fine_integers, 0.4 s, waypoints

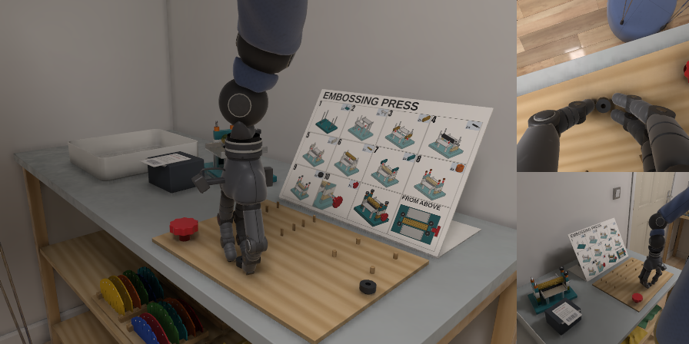R 498 -427 31, -1 0 -100, 27 96 0, 28, tips 0 -26 177, 15 25 178, -15 25 178. Base. Camera 107 -975 389, 58 76 -29, 79 -61 0
49756,-42665,3131,-4312,-31044,25,2803,0,-2571,17674,1517,2470,17790,-1517,2495,17798,0,0,0

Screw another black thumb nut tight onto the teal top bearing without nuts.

49776,-42669,3061,-4318,-31044,8,1680,0,-1915,17684,1517,1907,17791,-1517,1993,17798,1,1,-2
